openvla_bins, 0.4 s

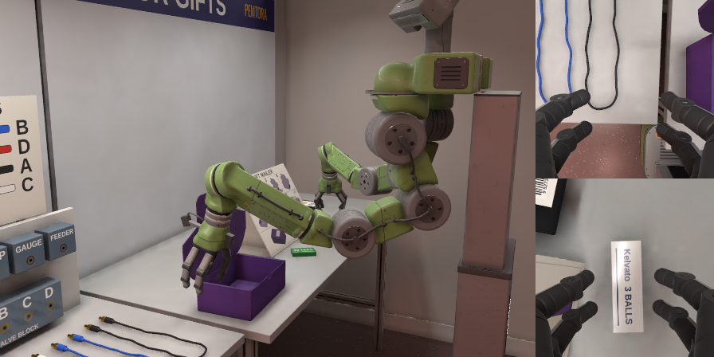R 257 121 2129, 9 86 51, 97 4 -24, 59, tips 18 -38 147, 18 38 146, -18 38 147, -18 -38 146. L -150 237 1232, -23 93 30, 45 -17 88, 70, tips 19 43 147, 18 -42 147, -18 -43 147, -18 43 147. Base. Camera 635, 0 -98 -20

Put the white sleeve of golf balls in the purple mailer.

129 138 130 128 128 128 121 128 128 128 128 128 128 128 128 128 128 128 128 128 128 128 128 128 128 141 128 128 128 128 128 128 128 128 128 128 128 128 128 128 128
